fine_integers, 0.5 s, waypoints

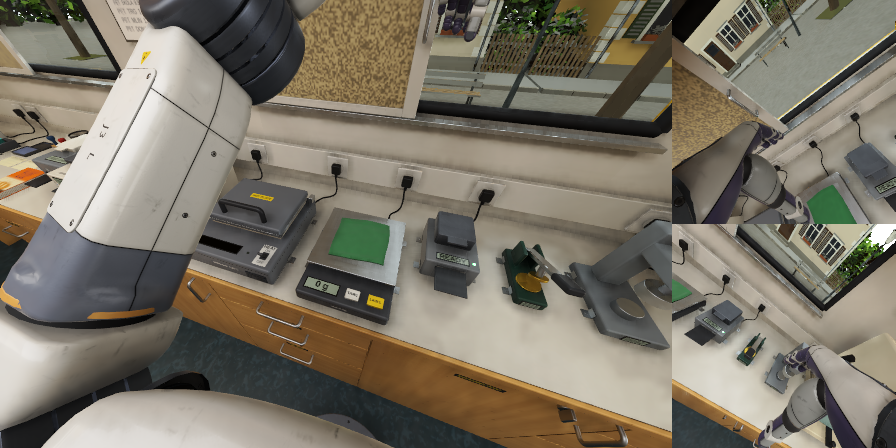R 341 -440 1249, 0 0 -100, 100 0 0, 96, tips 15 -12 123, 21 106 124, 4 106 125, -13 107 122, -28 104 102. L 624 -30 1400, 0 0 -100, -100 0 0, 96, tips 15 12 123, 21 -106 124, 4 -106 125, -13 -107 122, -28 -104 102. Base. Head 18 45. Camera 127 21 1430, 67 22 -71, 31 -95 0
34065,-44005,124919,-22199,-22194,-36,9600,1494,-1202,12307,2111,10563,12425,394,10632,12533,-1255,10667,12163,-2809,10437,10222,62427,-3006,140023,-22206,22201,54,9600,1505,1197,12309,2109,-10566,12424,398,-10619,12530,-1253,-10690,12154,-2814,-10437,10222,0,0,0,3145,7854

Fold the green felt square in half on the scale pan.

34059,-43631,136963,-22213,-22215,-3,9600,1492,-1200,12307,2112,10562,12425,393,10631,12533,-1256,10666,12164,-2810,10436,10223,62414,-2495,139972,-22233,22205,10,9600,1505,1197,12309,2108,-10566,12424,397,-10619,12530,-1254,-10690,12154,-2814,-10437,10222,4,66,5,3146,7852
